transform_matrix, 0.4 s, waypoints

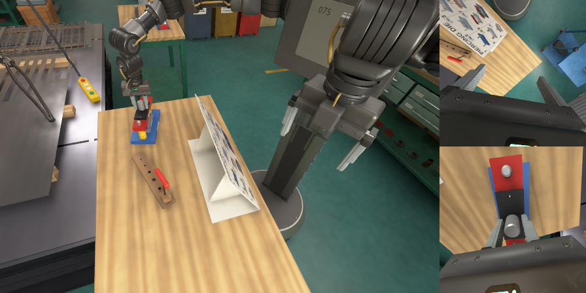R 476 -592 986, 0 0 -100, 80 -60 0, 37. L 510 132 1336, -1 0 -100, 0 100 0, 110. Base. Camera 844 169 1635, -52 -40 -76, -67 74 6
right matrix: 0.598 0.802 0.004 0.476 0.802 -0.598 0.004 -0.592 0.006 0.000 -1.000 0.986; gripper: 0.037
left matrix: -1.000 -0.003 -0.005 0.510 -0.003 1.000 -0.001 0.132 0.005 -0.001 -1.000 1.336; gripper: 0.110
base: 0.000 0.000 0.000

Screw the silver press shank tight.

right matrix: 0.598 0.802 -0.004 0.476 0.802 -0.598 0.000 -0.591 -0.002 -0.003 -1.000 0.986; gripper: 0.033
